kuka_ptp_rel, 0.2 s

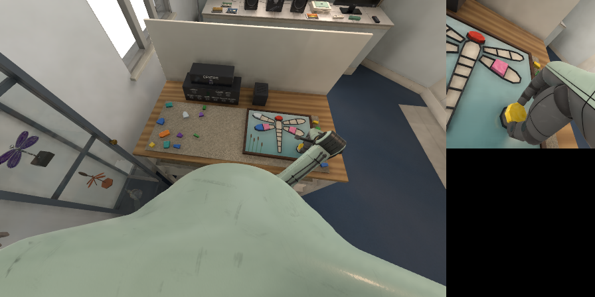R joints 47 18 107 13 -90 -17, 519 -371 60, 0 1 -100, 91 -42 -1, 21, tips 19 28 149, 20 82 150, 8 54 76, -13 51 67. Torso joints 565. Camera 94 6 746, 47 5 -88, 12 -99 0

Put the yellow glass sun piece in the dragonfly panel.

PTP_REL {A1 0.13, A2 0.12, A3 -0.60, A4 0.09, A5 0.42, A6 -0.19}
GRIP(6.0)
